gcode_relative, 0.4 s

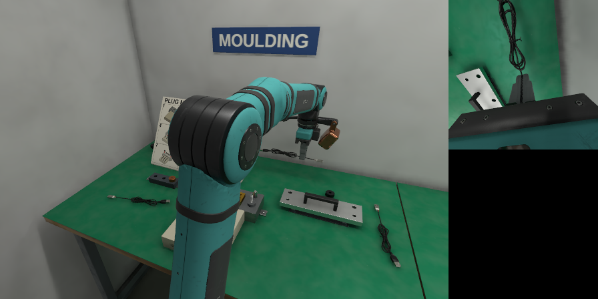R 679 -331 905, 0 0 -100, 92 -40 0, 2. Base. Camera -141 -118 1382, 87 8 -48, 8 -100 -3

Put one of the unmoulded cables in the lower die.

G91 G1 X-36.1 Y18.9 Z14.6 A0.0 B0.0 C3.3 S0.0
